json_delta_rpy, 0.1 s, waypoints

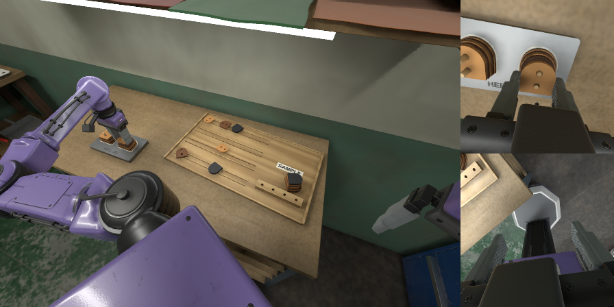R 326 -66 328, 0 0 -100, 0 -100 0, 94. L 102 721 66, -1 0 -100, 46 -89 -1, 46. Base. Head 50 51. Camera 99 58 597, 41 48 -78, 77 -64 0

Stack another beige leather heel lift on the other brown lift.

{"right": {"position": {"x": 0.1, "y": 0.0, "z": 0.0}}, "left": {"position": {"x": -0.2, "y": -0.8, "z": -11.4}, "rotation": {"roll": 0.3, "pitch": 0.4, "yaw": -0.1}, "grip": 0.39}, "base": {"forward": -0.5, "left": 0.0, "turn_left": 0.0}, "head": {"pan": -0.8, "tilt": -0.6}}
